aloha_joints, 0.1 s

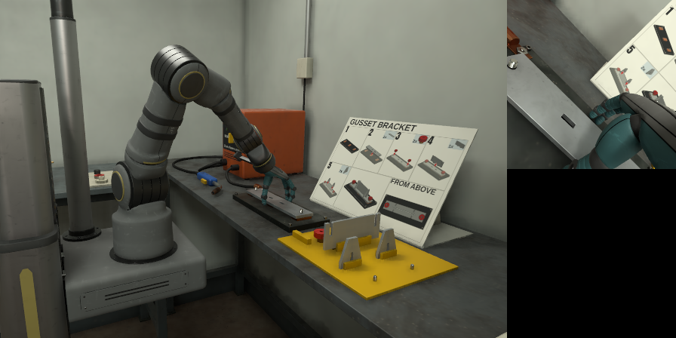R joints -104 -28 -87 131 -78 31 72, 455 63 29, 0 4 -100, 100 0 0, 70, tips 13 -2 105, 17 81 106, 3 81 106. Torso joints 471. Base. Camera -94 -807 336, 47 86 -21, 88 -47 1
[-1.810, -0.495, -1.524, 2.290, -1.357, 0.543, 1.252, 0.87, 0.013, -0.002, 0.105, 0.017, 0.081, 0.106, 0.003, 0.081, 0.106, 0.471, 0.000, 0.000, 0.000]

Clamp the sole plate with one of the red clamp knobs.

[-1.740, -0.528, -1.427, 2.268, -1.286, 0.603, 1.169, 0.87, 0.013, -0.002, 0.105, 0.017, 0.081, 0.106, 0.003, 0.081, 0.105, 0.471, 0.000, 0.000, 0.000]
